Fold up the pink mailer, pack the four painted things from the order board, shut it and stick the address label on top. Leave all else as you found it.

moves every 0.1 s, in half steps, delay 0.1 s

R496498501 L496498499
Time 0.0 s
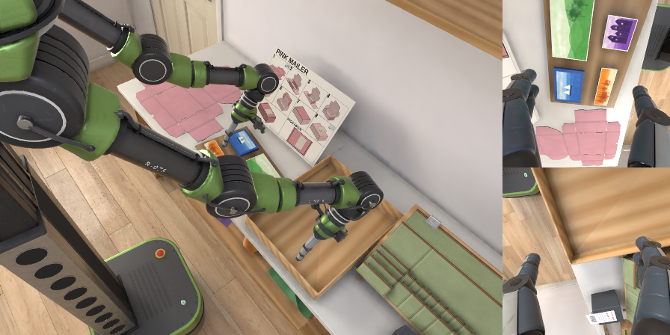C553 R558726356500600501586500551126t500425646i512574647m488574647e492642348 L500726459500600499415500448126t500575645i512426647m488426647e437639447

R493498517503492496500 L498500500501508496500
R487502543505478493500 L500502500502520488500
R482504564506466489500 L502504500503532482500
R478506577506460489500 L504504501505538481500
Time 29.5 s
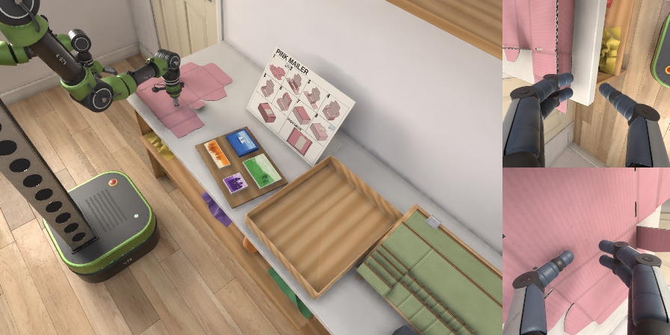C553 R422761549481585549469447579034t500474645i512525646m488525646e380686465 L355757558554583515435552445035t500527646i512475646m488475646e269684511

hold
hold
hold
L500500500
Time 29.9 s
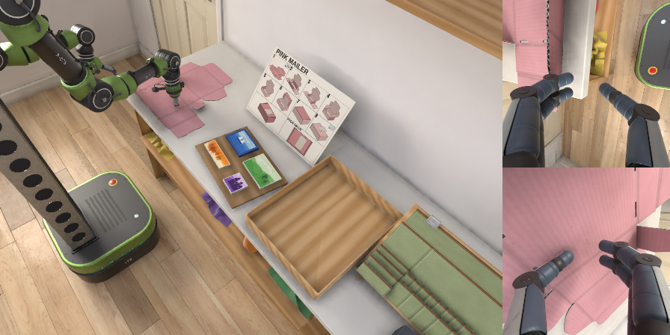C553 R422761549481585549469447579034t500474645i512525646m488525646e379686465 L351759562551586502430543442035t500527646i512475646m488475646e277686511

Rt500470501
L511502508
L527506520500502502500
Rt500470502 L546506529
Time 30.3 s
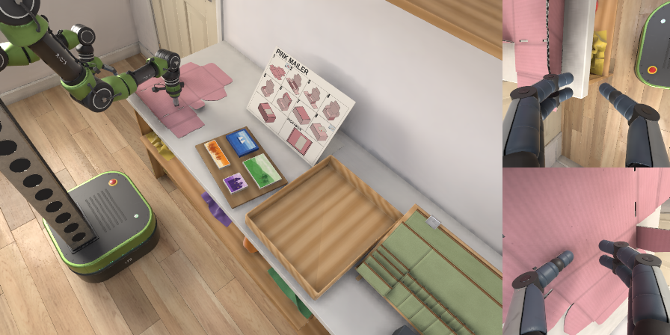C553 R422761549481585549469447579034t500474645i512525646m488525646e380686465 L352759563551586502430542442035t500527646i512475646m488475646e277686511

Rt500471502 L558504531
L565502524500502500500
L567500512
L565500496
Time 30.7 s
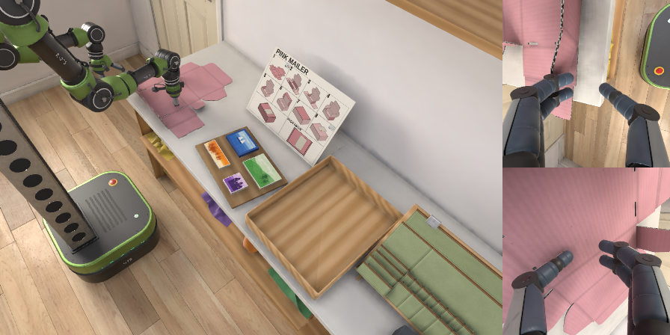C553 R422761549481585549469447579035t500473645i512525646m488525646e380686465 L361760568550586501429542443035t500527646i512475646m488475646e283688518

L562500477i500500501
Rt500472502 L557502458
L553500444
L551502435
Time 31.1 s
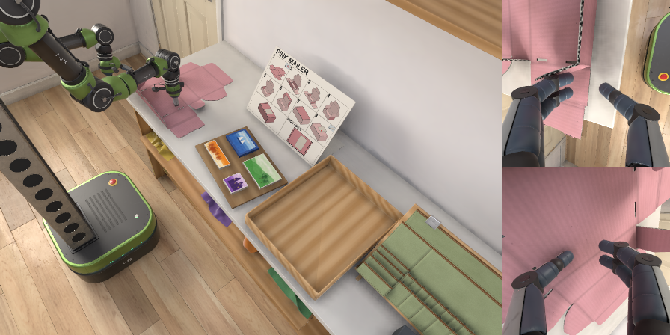C553 R422761549481585549469447579034t500473645i512525646m488525646e380686465 L371760564550586501429542443035t500527646i512475647m488475646e287689523

L551502433
L543502444
L526500464
L513500484
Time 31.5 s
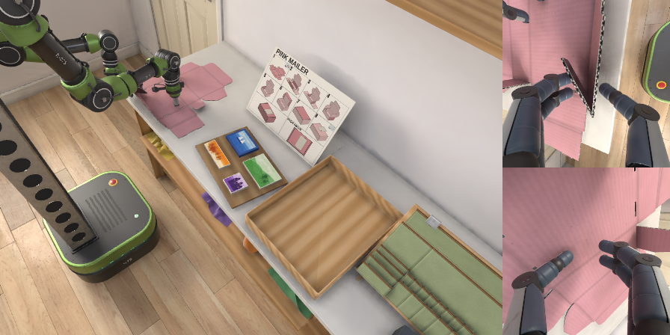C553 R422761549481585549469447579034t500474645i512525646m488525646e380686465 L378760554550586501429542443035t500527646i512474647m488475646e287689525

hold
Rt500473502
hold
L500500498t500495500i500501500m500503501
L499500496m500504501
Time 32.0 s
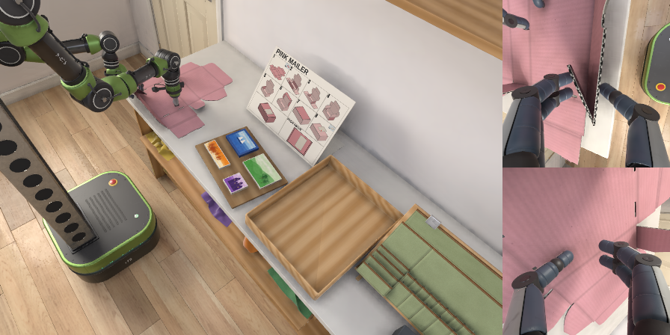C553 R422761549481585549469447579034t500474645i512525646m488525646e380686465 L379760553551586501429542443035t500526646i512474647m488475646e287689526

L495500491t500495500m500504500
L495500491t500495500m500506500
L495500491t500495500m500506500
L499500494t500495500
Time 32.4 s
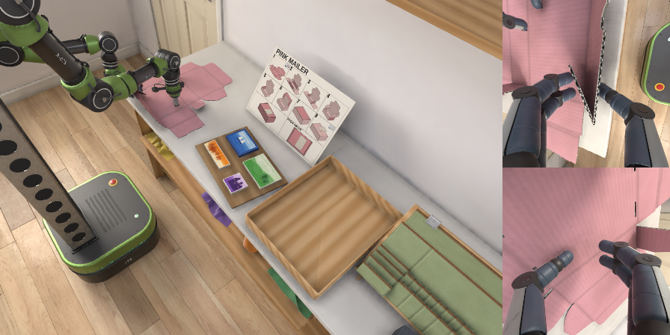C553 R422761549481585549469447579034t500474645i512525646m488525646e380686465 L378760552551586501429542443026t500520646i512474647m488480647e286689525

Rt500474502 Lt500495500m500506500
Lt500495500m500506500
Rt500474503 Lt500495500m500503500
Lt500497500m500500499
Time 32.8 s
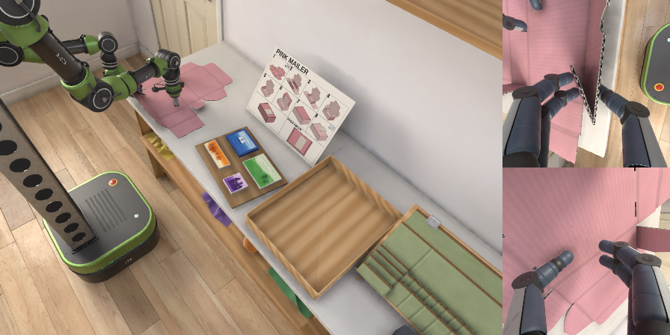C553 R422761549481585549469447579034t500474645i512525646m488525646e380686465 L378760551551586501429542443018t500514646i512475647m488485647e286689525

Lt500497498i500504499m500504498
Lt500494497i500507498m500508497
Lt500492496i500509498m500511497
Li500507498m500509497
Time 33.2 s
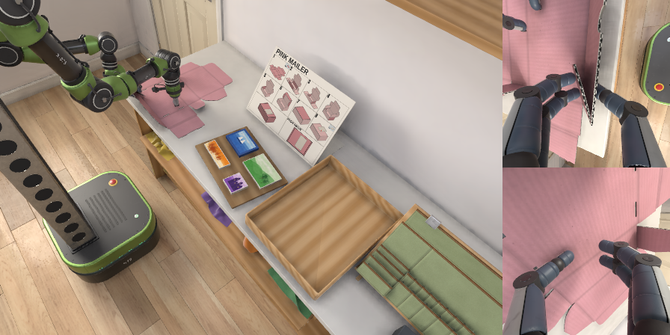C553 R422761549481585549469447579033t500475645i512525646m488525646e380686465 L378760551551586501429542443012t500512645i512479646m488486646e286689525

L503500505t500497499i500501500m500503499
L504498515t500502501i500496501m500497501
L500498528t500504501i500493501m500495500
Rt500472502 L485498542t500505501i500493501m500494501
